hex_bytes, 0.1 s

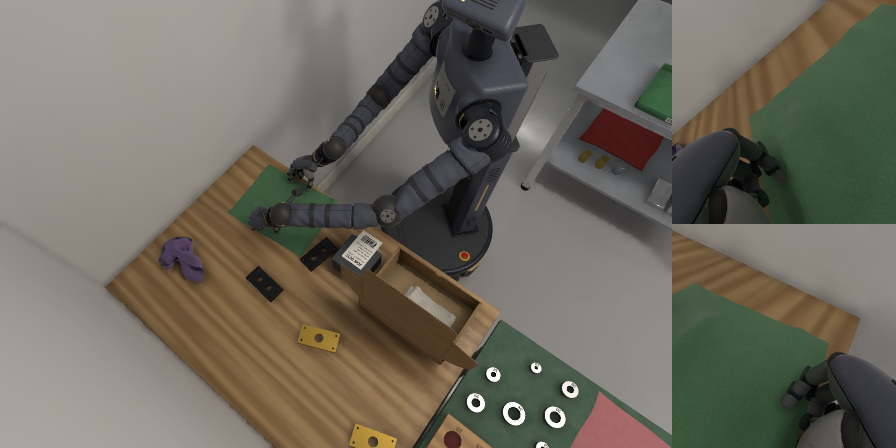R -195 1368 839, -18 93 -33, -87 1 49, 33, tips 15 14 124, 15 80 126, 6 44 74, -10 40 66, -22 39 59. L -300 1368 676, -2 100 -5, 84 -1 -54, 34, tips 15 -13 124, 16 -80 125, 7 -44 74, -10 -40 66, -22 -39 59. Base. Camera 1386, -4 89 44, 100 5 0

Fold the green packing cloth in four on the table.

7FD80380E800800800A7A8008008008008008008008008008008008008008008007FE804809800800800A5F800800800800800800800800800800800800800800800800800800
